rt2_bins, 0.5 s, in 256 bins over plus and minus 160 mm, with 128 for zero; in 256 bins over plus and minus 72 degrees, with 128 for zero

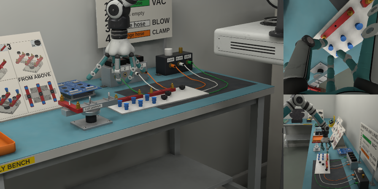R 571 240 980, 0 0 -100, -96 27 0, 34, tips 0 -25 146, 109 -35 133, 14 20 146, -15 21 146, -111 -36 131. Camera -722 1301 1399, 71 -64 -28, -67 -74 -3

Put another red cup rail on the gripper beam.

0 135 103 111 128 128 139 200 128 128 128 128 128 128 128 128 128 128 128 128 128 128 128
